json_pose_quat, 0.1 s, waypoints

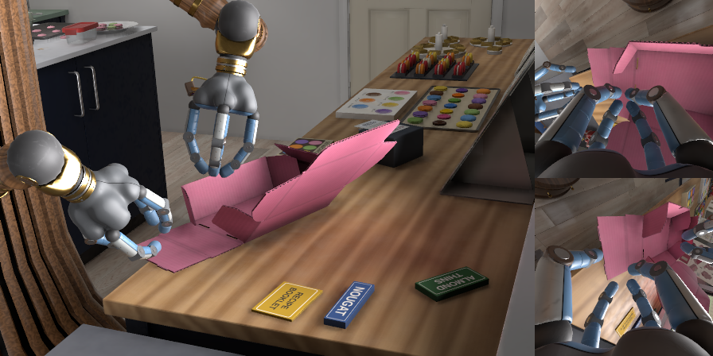R 545 -293 878, 20 70 -69, 88 17 43, 64, tips 0 -62 179, 23 0 179, 0 21 179, -29 0 179. L 577 -100 935, -9 -35 -93, -41 86 -29, 14, tips 0 17 179, 19 0 180, 0 -17 180, -20 0 180. Base. Camera 1238 -1339 1411, -38 86 -34, 92 39 -5
{"right": {"position": [0.545, -0.293, 0.878], "rotation": [0.126, -0.523, -0.755, -0.375], "gripper": 0.064, "thumb": [0.000, -0.062, 0.179], "index": [0.023, 0.000, 0.179], "middle": [0.000, 0.021, 0.179], "ring": [-0.029, 0.000, 0.179]}, "left": {"position": [0.577, -0.100, 0.935], "rotation": [0.080, 0.202, -0.962, 0.165], "gripper": 0.014, "thumb": [0.000, 0.017, 0.179], "index": [0.019, 0.000, 0.180], "middle": [0.000, -0.017, 0.180], "ring": [-0.020, 0.000, 0.180]}, "base": [0.000, 0.000, 0.000]}

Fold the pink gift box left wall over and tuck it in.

{"right": {"position": [0.544, -0.292, 0.887], "rotation": [0.180, -0.568, -0.706, -0.383], "gripper": 0.057, "thumb": [0.000, -0.063, 0.179], "index": [0.015, 0.000, 0.179], "middle": [0.000, 0.014, 0.179]}, "left": {"position": [0.586, -0.062, 0.934], "rotation": [0.077, 0.197, -0.965, 0.158], "gripper": 0.006, "thumb": [0.000, 0.014, 0.179], "index": [0.015, 0.000, 0.178], "middle": [0.000, -0.013, 0.178], "ring": [-0.015, 0.000, 0.178]}}
